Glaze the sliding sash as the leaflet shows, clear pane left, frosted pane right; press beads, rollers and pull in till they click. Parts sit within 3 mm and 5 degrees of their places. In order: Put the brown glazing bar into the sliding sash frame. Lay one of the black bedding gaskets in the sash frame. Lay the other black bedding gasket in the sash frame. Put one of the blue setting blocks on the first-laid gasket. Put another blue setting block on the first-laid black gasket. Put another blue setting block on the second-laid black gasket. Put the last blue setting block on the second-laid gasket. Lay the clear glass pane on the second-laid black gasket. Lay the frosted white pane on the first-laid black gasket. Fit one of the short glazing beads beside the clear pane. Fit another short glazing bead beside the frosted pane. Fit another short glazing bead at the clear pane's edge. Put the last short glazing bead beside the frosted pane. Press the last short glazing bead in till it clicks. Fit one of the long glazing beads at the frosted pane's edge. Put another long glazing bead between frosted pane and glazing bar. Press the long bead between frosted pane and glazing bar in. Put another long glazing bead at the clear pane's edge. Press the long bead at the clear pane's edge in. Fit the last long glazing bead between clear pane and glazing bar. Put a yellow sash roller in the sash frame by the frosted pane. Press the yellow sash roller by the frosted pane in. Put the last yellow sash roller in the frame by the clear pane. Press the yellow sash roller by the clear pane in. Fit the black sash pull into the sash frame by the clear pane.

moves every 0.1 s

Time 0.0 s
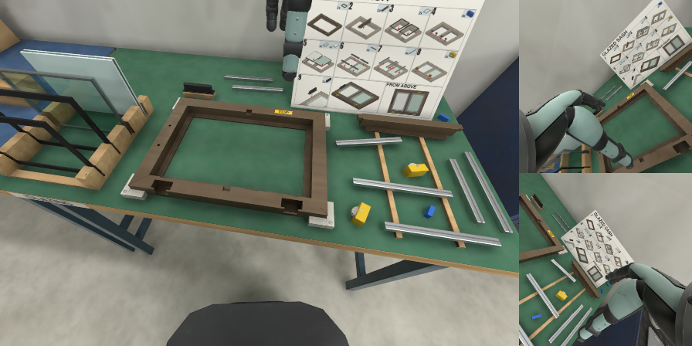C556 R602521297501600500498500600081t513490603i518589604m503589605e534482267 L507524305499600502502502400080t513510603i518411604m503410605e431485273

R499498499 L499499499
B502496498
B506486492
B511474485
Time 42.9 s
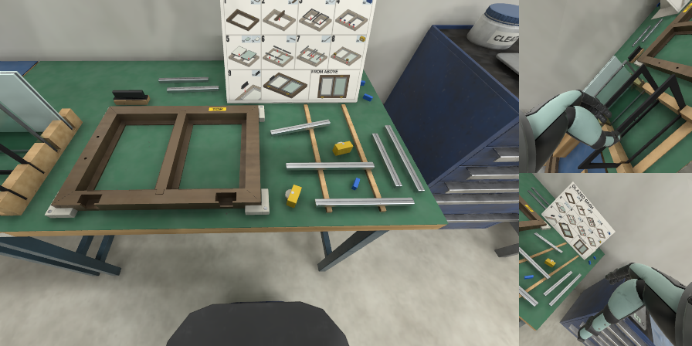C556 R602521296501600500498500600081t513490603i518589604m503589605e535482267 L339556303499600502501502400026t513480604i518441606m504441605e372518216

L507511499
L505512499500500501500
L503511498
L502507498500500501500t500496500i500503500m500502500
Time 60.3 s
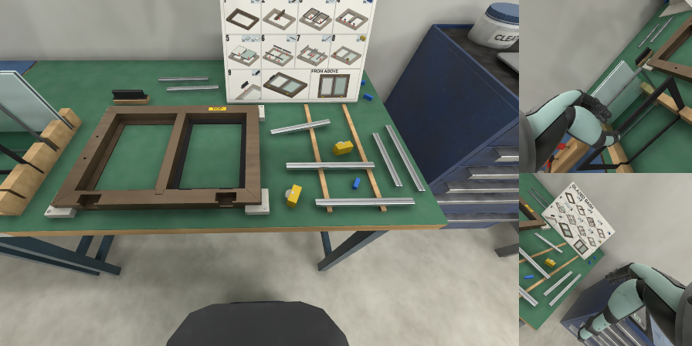C556 R602521296501600500498500600081t513490603i518589604m503589605e535482267 L339555320499600502501502400026t513480605i517441605m504441606e369524232

L501511497
L501512497500500501500
L501510498
L501508498t500496500i500502500m500503500
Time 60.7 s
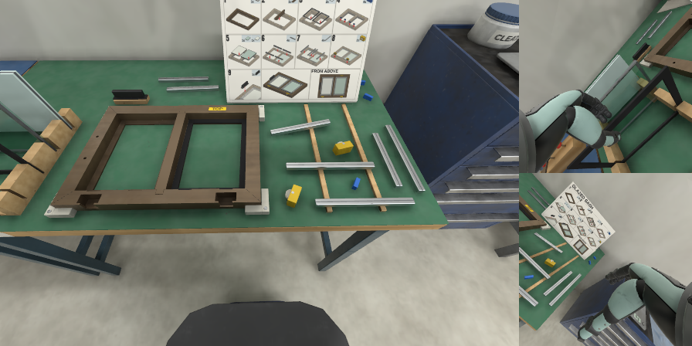C556 R602520296501600500498500600081t513490603i518589604m503589605e535482267 L339561319498600502501502400026t513480605i517441605m504441606e369523231

L501504498500500499500t500494500i500504500m500506500
L501499499500500498500t500494500i500504500
L501498499t500495500i500505500m500506500
Lt500495500i500505500m500506500
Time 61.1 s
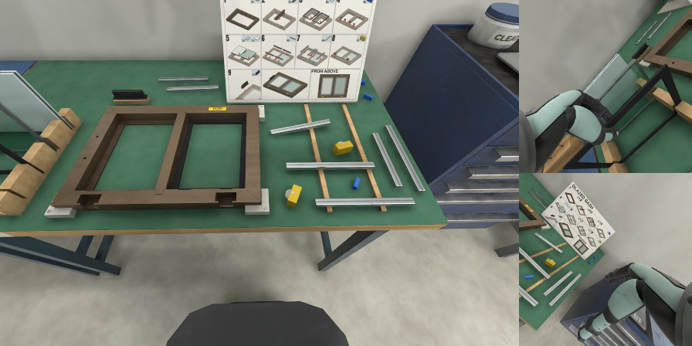C556 R602521296501600500498500600081t513490603i518589604m503589605e535482267 L339562319500600501501502400013t513473605i517446605m504448606e369524231

Lt500495500i500505500m500506500
Lt500495500i500505500m500506500
Lt500495500i500505500m500506500
Lt499495500i500505500m500506499
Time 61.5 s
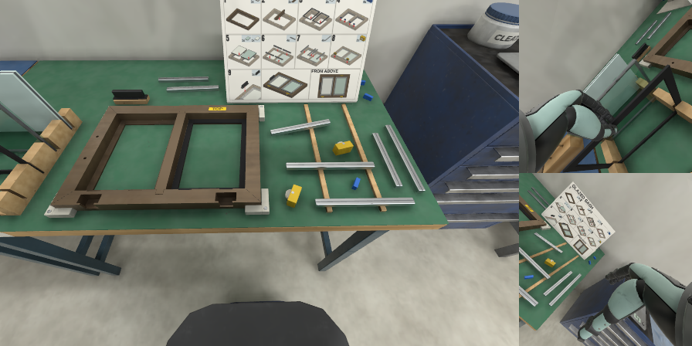C556 R602521296501600500498500600081t513490603i518589604m503589605e535482267 L339562319499600501501501400002t513468605i517452605m504454606e369523231

Lt499497500i500505500m500501499
Lt500500499i500505500
L501496499t501493498i500503499m500504498
L501492499t501488496i500506497m500507498
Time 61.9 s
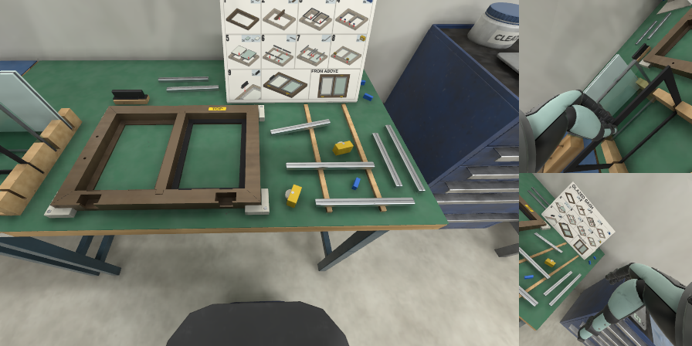C556 R602521296501600500498500600081t513490603i518589604m503589605e535482267 L339561319500600501501501400001t513468605i517455606m504455606e369524231

L501488500t501483494i500508496m500508497
L501484499
L504483497500501500500
L508482496500503500500
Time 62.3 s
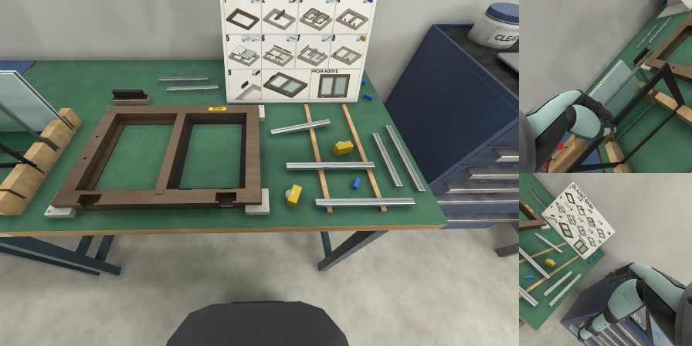C556 R602520296501600500498500600081t513490603i518589604m503589605e535482267 L340555319499600501500501400000t513467605i518455605m503455606e369524231

L513481494500506500500
L518481492500508500500
L522483490500511500500
L526486489500513500500
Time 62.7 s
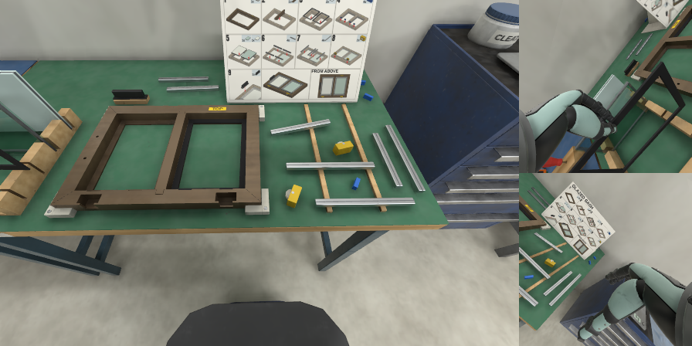C556 R602521296501600500498500600081t513490603i518589604m503589605e535482267 L348548316499600501485501401000t513467605i519455605m503456606e370520228

L530491487500515499500
L534494485500518499500i498509496
L535496486500519499500
L536497487500519499500
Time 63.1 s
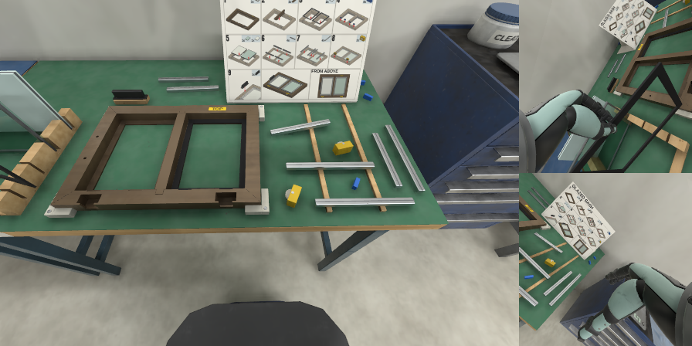C556 R602521296501600500498500600081t513490603i518589604m503589605e535482267 L362547310500600502460502408000t513467605i517455605m503456606e372515222

L537497489500519499500
L537498492499520500500
L536498496500519499500
L537499500500519499500
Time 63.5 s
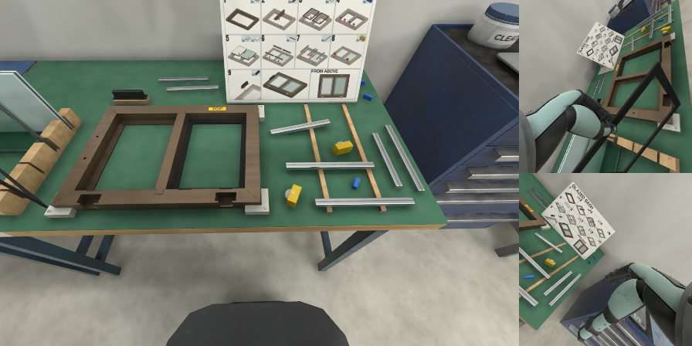C556 R602521296501600500498500600081t513490603i518589604m503589605e535482267 L378546307500600502435502424000t513467605i517455605m503456606e372517221

L538499506499518499500
L538499512499516499500
L538498519500514500500
L538498523500511500500
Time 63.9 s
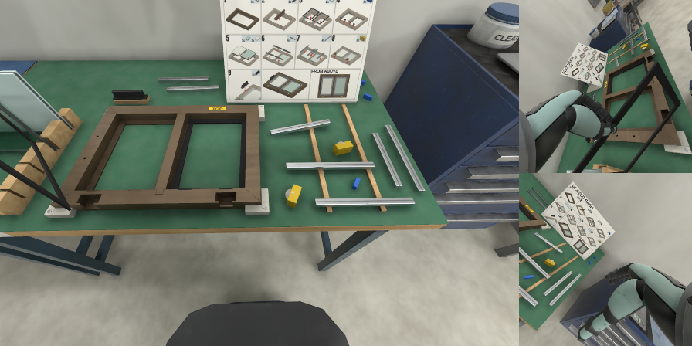C556 R602521296501600500498500600081t513490603i518589604m503589605e535482267 L394547314501600501419501441000t513467605i517455605m503456606e370522231

L538498527501509499500e502509539
L537499528501507499500
L534501527501504500500
L530503526500502500500
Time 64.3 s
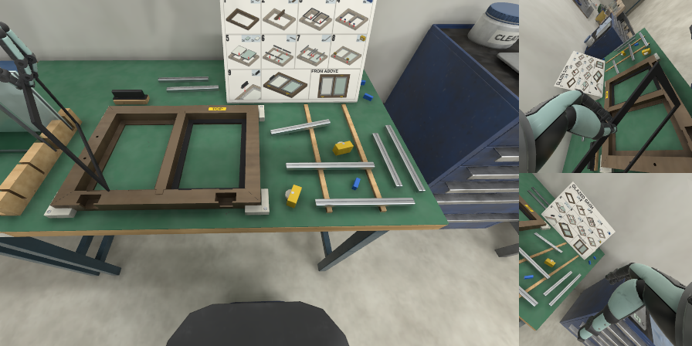C556 R602521296501600500498500600081t513490603i518589604m503589605e534482267 L408547325501600501414501448000t513467605i517455605m503456606e371525248

L526503522
L522503518
L517503514
L512503510
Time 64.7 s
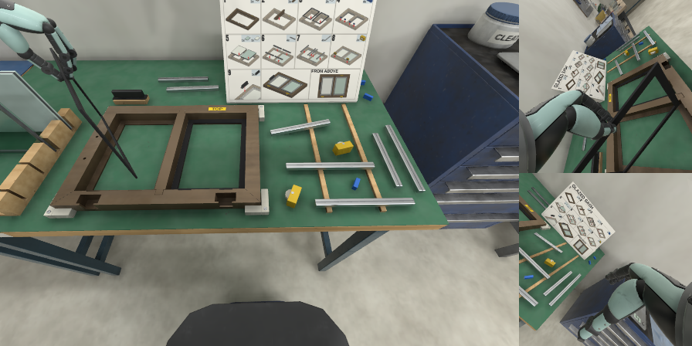C556 R602521296501600500498500600081t513490603i518589604m503589605e534482266 L418550334501600500414501449000t513467605i517455605m503456606e375528258

L506503505
L503502501
L501500499501500500500
L501499499
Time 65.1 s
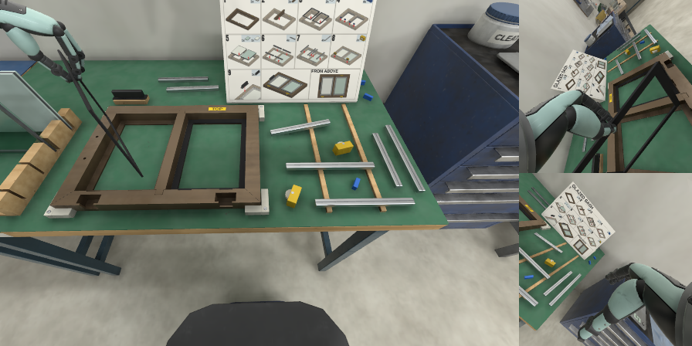C556 R602521296501600500498500600081t513490603i518589604m503589605e534482266 L419551335501600501414501449000t513467605i517455605m503456606e376528260

hold
L501498499
hold
hold
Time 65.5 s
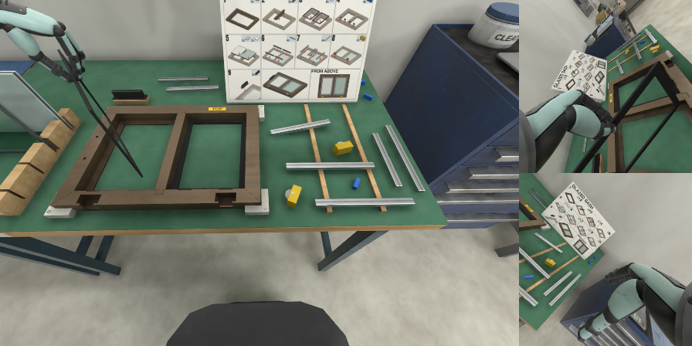C556 R602521296501600500498500600081t513490603i518589604m503589605e534482267 L419551335501600501414502449000t513467605i517455605m503456606e375528260

L501502502500505500500
L502508505500510500500
L504515506500511502500
L505519505499511504500
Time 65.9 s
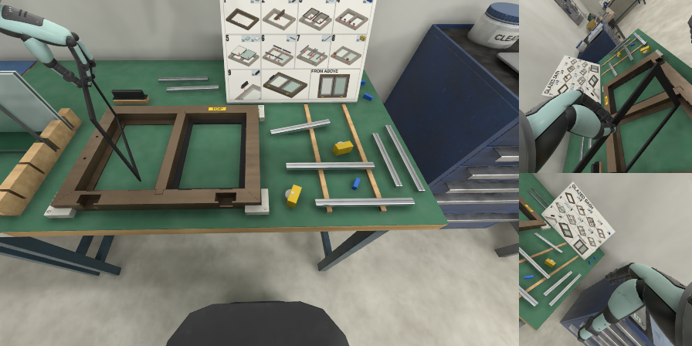C556 R602521296501600500498500600081t513490603i518589604m503589605e534482267 L419557338500600500408500461000t513467605i517455605m503456606e377531264

L505514502498512506500t500485494m501505498
L506507500498514507500
L507503499498515508500
L506501498498516508500
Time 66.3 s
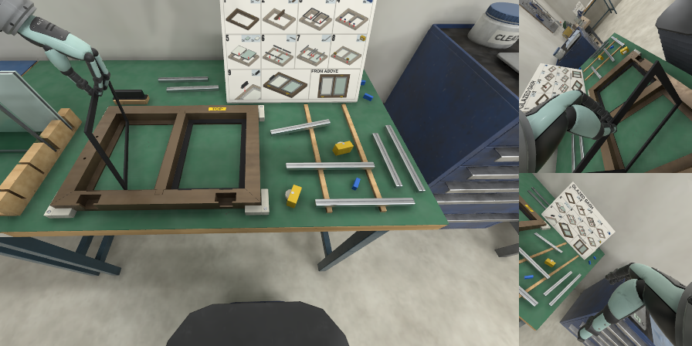C556 R602521296501600500498500600081t513490603i518589604m503589605e534482266 L421561338489599498402489482000t513467605i517455605m504456606e381533271

L506500498498517509500
L507501499498516509500
L508502499498515509500
L509503498497513511500
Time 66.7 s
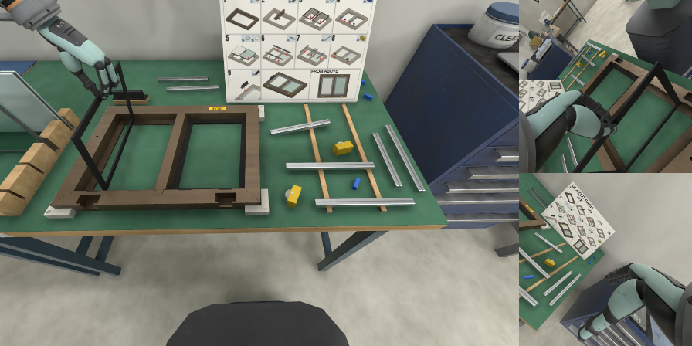C556 R602521296501600500498500600081t513490603i518589604m503589605e534482266 L423562338475597499403475507000t513467605i517455605m504456606e387532277

L512507498498508514500
L515511498499503517500
L516513498500501519500
L516514498500500519500
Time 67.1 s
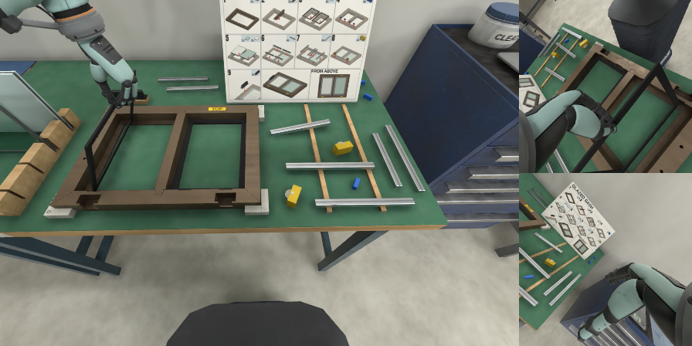C556 R602521296501600500498500600081t513490603i518589604m503589605e534482266 L428567338454589500412454512000t513467605i517455605m504456606e393531283

L515516498500500518500
L514517498500500518500
L514519498499500518500
L514520497500500518500
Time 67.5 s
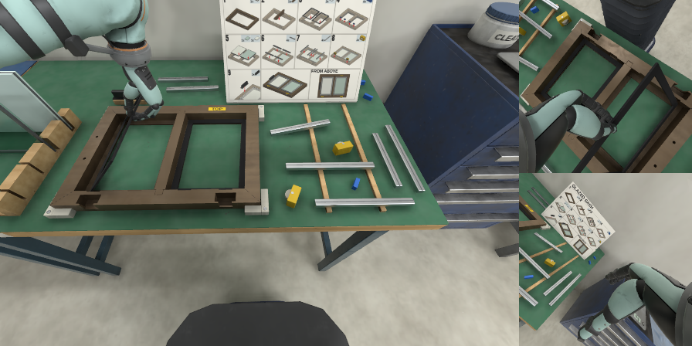C556 R602521296501600500498500600081t513490603i518589604m503589605e534482266 L434575337431572499428431513000t513466605i517454605m504456606e401531289

L513523497500500516500
L513526497499499513500
L510525497499498507500
L508523498499498500500
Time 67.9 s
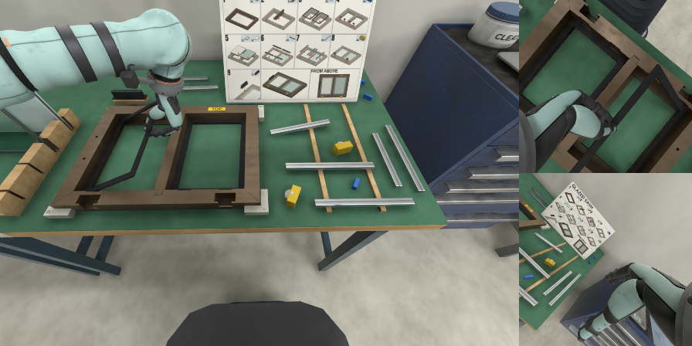C556 R602521296501600500498500600081t513490603i518589604m503589605e534482266 L439588336418557496443419513000t513466605i517454605m504456606e409534294

L505520499499498496500
L503515500500498494500
L501507500t499487495m500506497
L499501499500500498500
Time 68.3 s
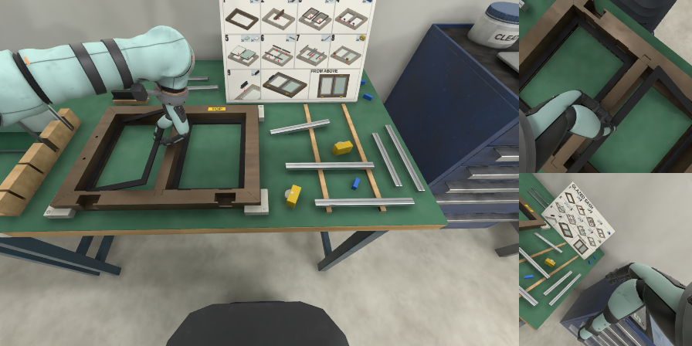C556 R602521296501600500498500600081t513490603i518589604m503589605e534482266 L441594337421562494438422512000t513465604i517453606m504455607e410539295

hold
hold
L497498499504498497500t499494498i500506498m500504498
L495498499507497494500t501500500i500501500m500501500
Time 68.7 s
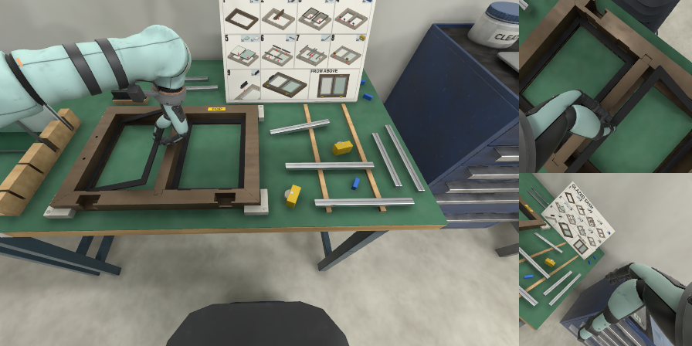C556 R602521296501600500498500600081t513490603i518589604m503589605e534482266 L440593337424565496435424508000t513465604i517453606m504454607e408540294

L492498498508497493500t500501500i500499500m500499500
L491498498508497493500m500501500
L493499498505498490500t500501500m500500499
L495501498502499487500m500501499
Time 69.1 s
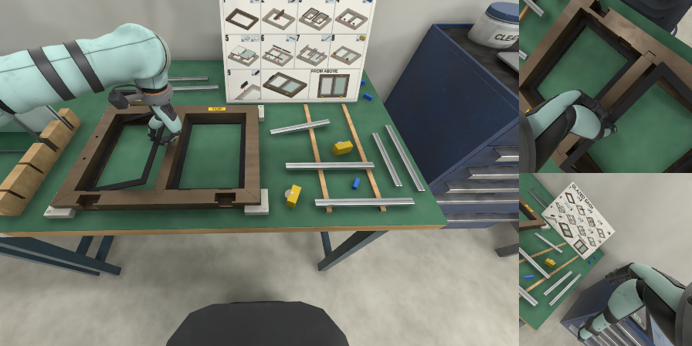C556 R602521296501600500498500600081t513490603i518589604m503589605e534482266 L438594336433575499425433499003t513467605i517451606m504453607e400541289

L498501499501500486500t500506500i500495500m501495499
L501500499500500487500t500512500i500490499m501487499
L506499498500500490500t500510500i501490499m500491499
L509498498500500494500t500505500i501495499
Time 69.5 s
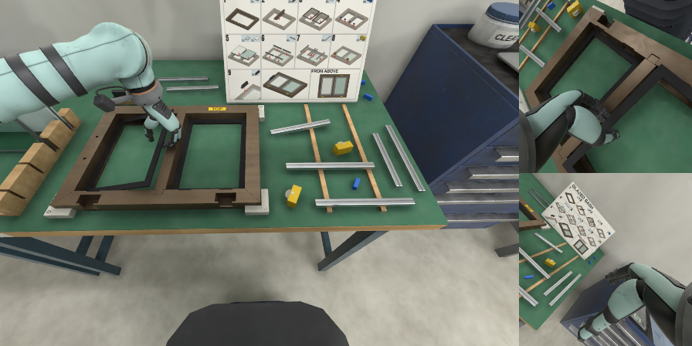C556 R602521296501600500498500600081t513490603i518589604m503589605e534482266 L440595336447585500415447499021t513477605i517442605m504443606e395544286

L511498499i501499500m499500499
L511499499i500502500
L506500499m500501500
Li500502500
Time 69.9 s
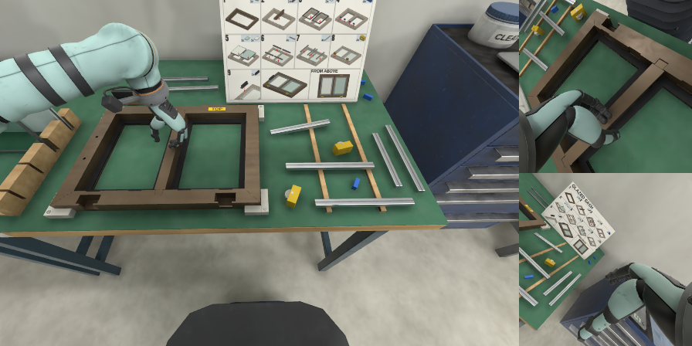C556 R602521296501600500498500600081t513490603i518589604m503589605e534482266 L443595336448585499415448499020t513477605i517444605m504444605e396544287

L497499499
L493499498
L493499498
L495499499
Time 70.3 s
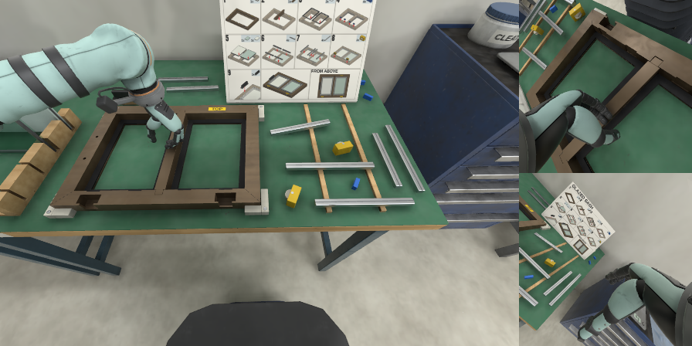C556 R602521296501600500498500600081t513490603i518589604m503589605e534482266 L441595336448585499415448499020t513477605i518444605m504445605e395545286

L497498500
L500497500
L504493500
L506490499
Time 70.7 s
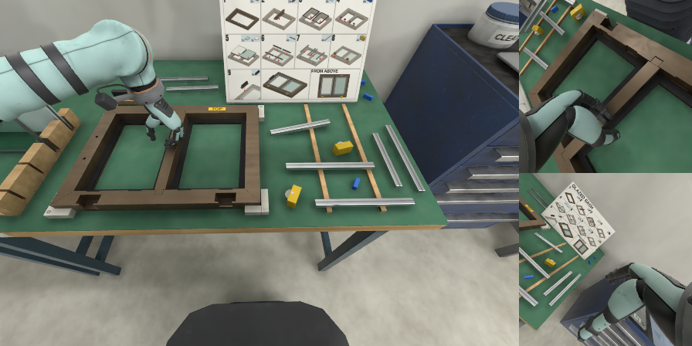C556 R602521296501600500498500600081t513490603i518589604m503589605e534482266 L441593336448585499415448499020t513477605i518444605m504445606e395544286

L504492498
hold
hold
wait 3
L500499500
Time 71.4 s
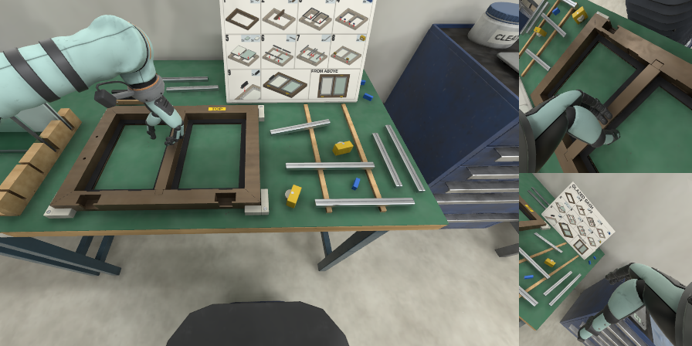C556 R602521296501600500498500600081t513490603i518589604m503589605e534482266 L442592336448585499415448499020t513477605i518444605m504445606e396543287

hold
hold
hold
hold
R504499498500502500500
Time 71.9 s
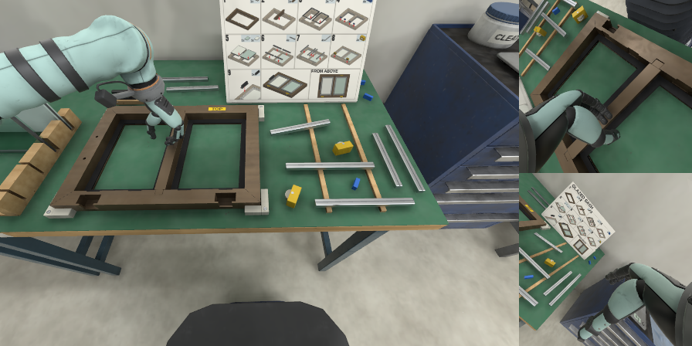C556 R602521296501600500498500600081t513490603i518589604m503589605e534482266 L442593337448585499415448499020t513477605i518444605m504445606e396543287

R509500497500504499500
R515500496501507497500
R521500495501510496500
R527500492501513495500
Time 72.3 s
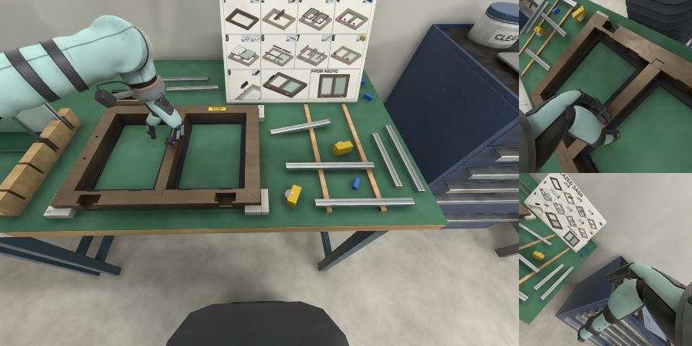C556 R609521294506600500511499599081t513490603i518589604m503589605e537483270 L442593337448585499415448499020t513477605i518444605m504445606e396543287

R532499489501517494500
R536497486501519492500
R539495482500521489500
R540492478499523486500
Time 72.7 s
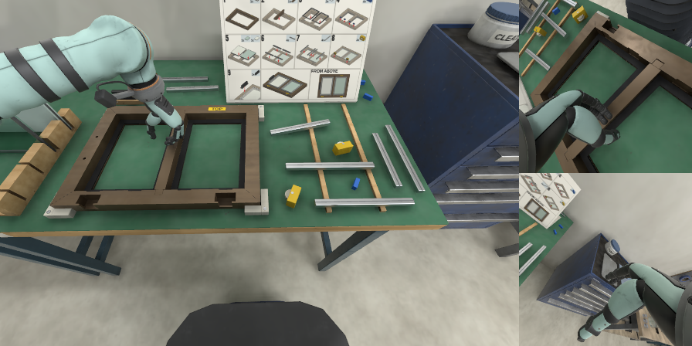C556 R626520288519598497540495592081t513490603i518589604m503589605e543490279 L442593337448585499415448499020t513477605i518444605m504445606e396543287

R538487476498522483500
R531483478496520481500e513534529
R522481483493517479500e509542531
R513480489489514477500e507547529
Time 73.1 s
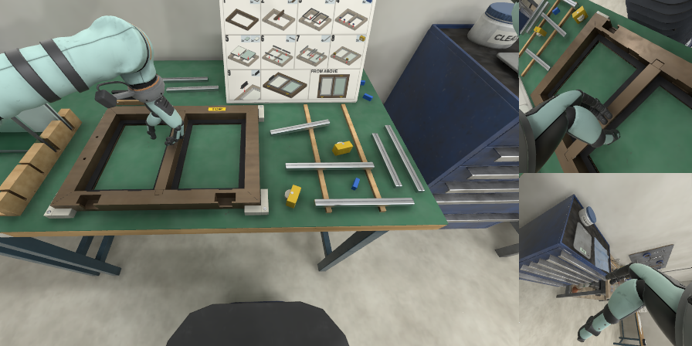C556 R639513279543588481561487578081t513490603i518589604m503589605e548503291 L442593337448585499415448499020t513477605i518444605m504445606e396543287

R506478496486510476500e505554528 Le502500501
R499477504485508475500e507560525
R494477511484507474500e507565521
R488479519482505473500e508570516
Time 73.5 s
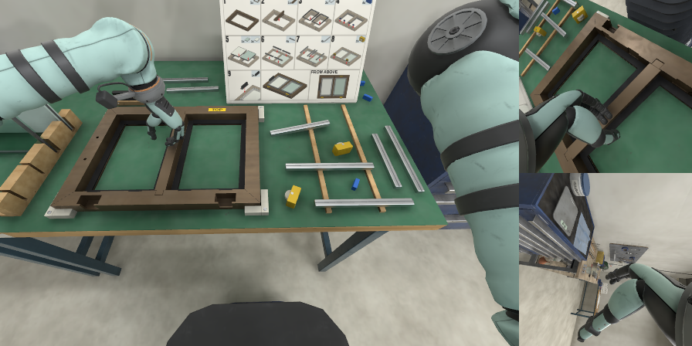C556 R638502282568559456564480574081t513490603i518589604m503589605e551527301 L442593337448585499415448499020t513477605i518444605m504445606e396543287

R481482528480502472500e509572509
R475488537478499471500e510575502
R469497546477496471500e512578494 L500498498
R464507552476493471500e515579486
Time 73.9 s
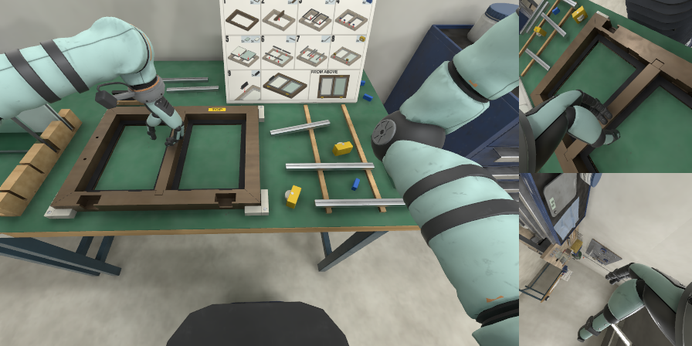C556 R627498300585508448553481583081t513490603i518589604m503589605e556559303 L442593336448585499415448499020t513477605i518444605m504445606e396543287

R466506542478494469500e531572479
R476487512485499466500e558550477
R483465484492503465500e577522476
R479458475494504465500e582502473
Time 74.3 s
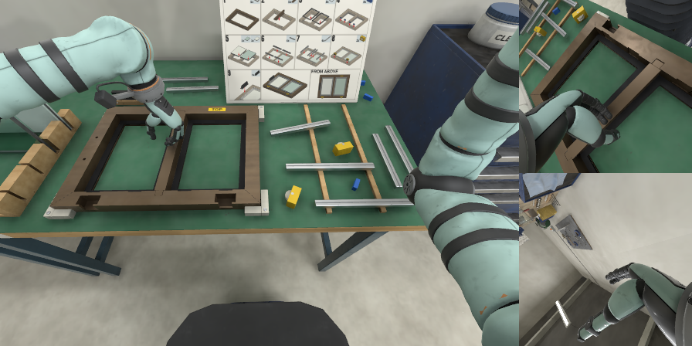C556 R616488303575456451542475587081t513490603i518589604m503590605e578579293 L442593336448585499415448499020t513477605i518444605m504445606e395543286

R468463480492503464500e579492467
R457473491487503463500e574485460
R449485502483503463500e569476455
R447500512478503463500e562467451
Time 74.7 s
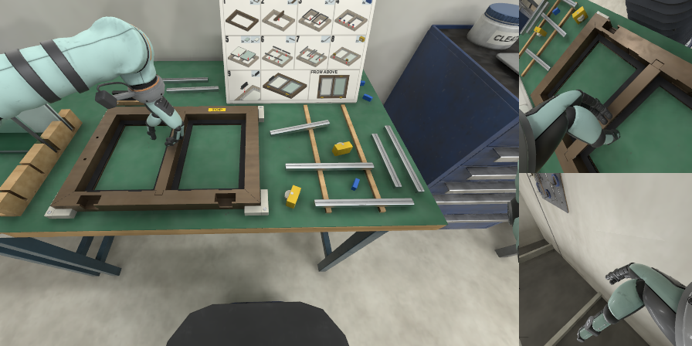C556 R595478302537414464531474592081t513490603i518589604m503590605e609573277 L442593337448585499415448499020t513477605i518444605m504445606e395543287

R449516519474503464500e554460448
R454531525470506463500e543453447
R455547537462515454500e534450447
R455558547460523439500e520453456
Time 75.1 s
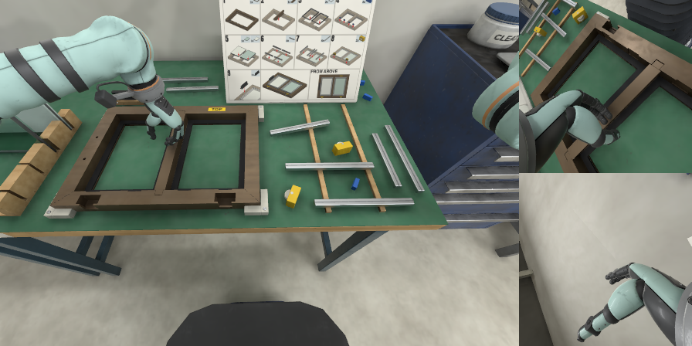C556 R575491316484401505535499594081t513490603i518589604m503590605e628554255 L442593336448585499415448499020t513477605i518444605m504445606e395543287

R460558545468520434500e511466469
R465553535479511438500e505476482
R469550523487502443500e502481488
R475548513491496447500e501483490
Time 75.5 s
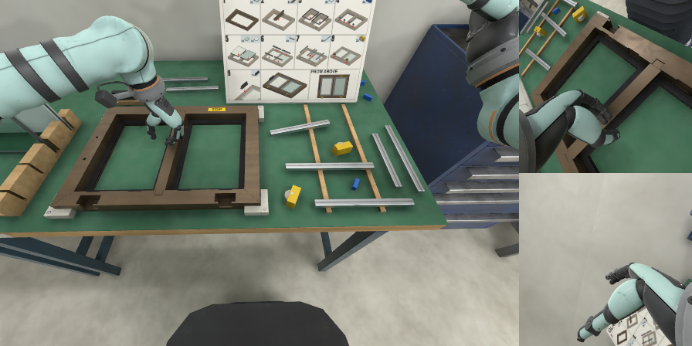C556 R556520334415467541548485586081t513490603i518589604m503590605e631543245 L442593337448585499415448499020t513477605i518444605m504445606e395543287

R481549505494492451500e500488494
R488549498495488454500e500489494
R495547492496485458500
R499544487498482462500
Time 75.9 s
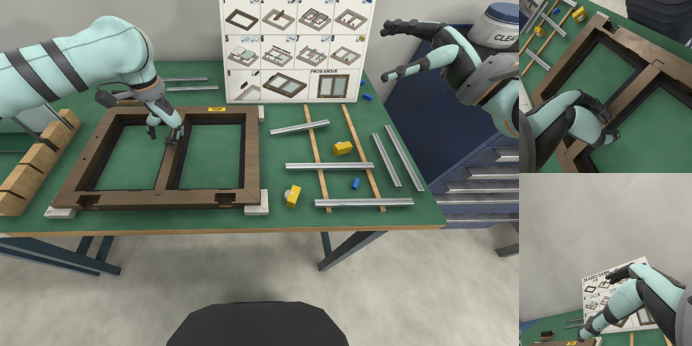C556 R551541333407523527520470593081t513490603i518589604m503590605e631538242 L442593337448585499415448499020t513477605i518444605m504445606e395543287

R503537485500481466500e499494500
R507529485502481470500e499497502
R509522487503481473500e499500505
R511519490503482476500e499504508
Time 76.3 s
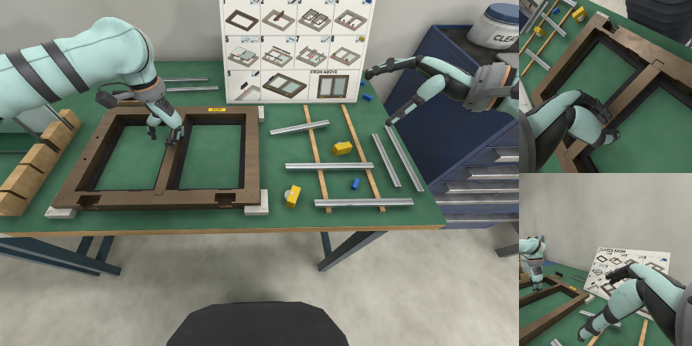C556 R555558327426567502473468591081t513490603i518589604m503590605e631537243 L442593337448585499415448499020t513477605i518444605m504445606e395543287

R513516494503484477500e499510511
R515515497503486479500
R516514498502488480500
R517512499501490481500
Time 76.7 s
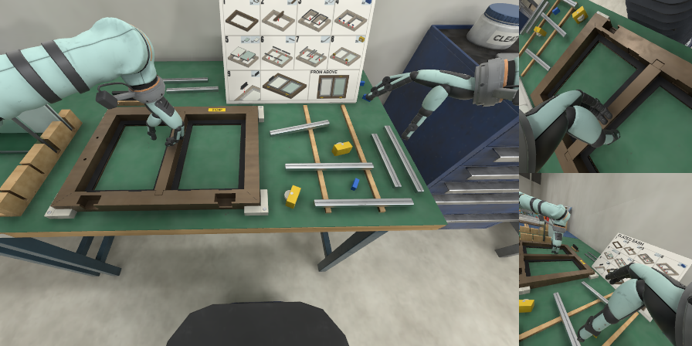C556 R562566326451587492447478582081t513490603i518589604m503590605e631540247 L442593337448585499415448499020t513477605i518444605m504445606e395543287

R518510500501491482500e498507512
R517509500501493484500e497510511
R516507501500494486500
R514505501500495487500 L499498499
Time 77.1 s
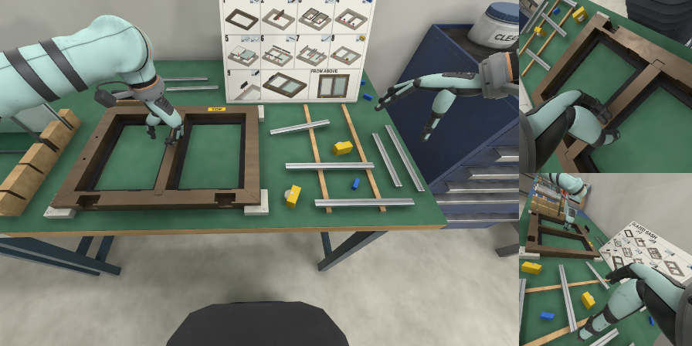C556 R570570326471595488436490576081t513490603i518589604m503590605e630542250 L442592336448585499415448499020t513477605i518444605m504445606e395543287

R512505500500496489500
R510503500500497492500
R507501500500498494500
R504500499500499496500
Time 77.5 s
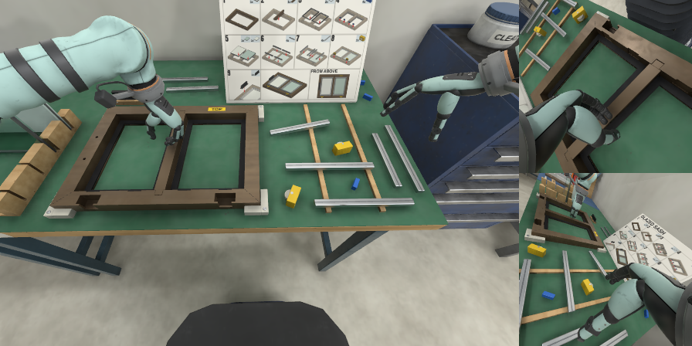C556 R575572327485598487431499573081t513490603i518589604m503590605e629542252 L441593336448585499415448499020t513477605i518444605m504445606e395543287

hold
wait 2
R500498499
L499497499
L499488499
